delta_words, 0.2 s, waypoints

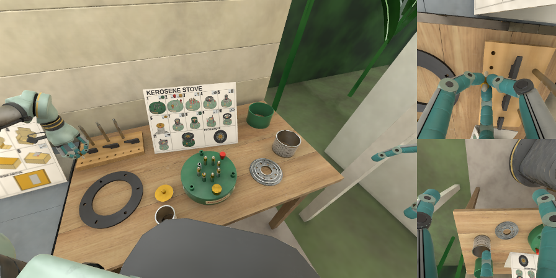R 462 342 187, 0 100 0, -98 0 21, 142, tips 0 -82 147, 71 41 147, -71 41 147. L -538 539 441, 0 100 0, -81 0 58, 7, tips 0 9 146, 11 -6 146, -12 -6 146. Base. Camera 640, 0 72 69, 100 0 0

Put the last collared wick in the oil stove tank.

R down 1 tipaway 0i500500500 L right 65 up 25 near 8 tipnear 1 cw 7 close 7t500491495i487507493m513507493 B500500499
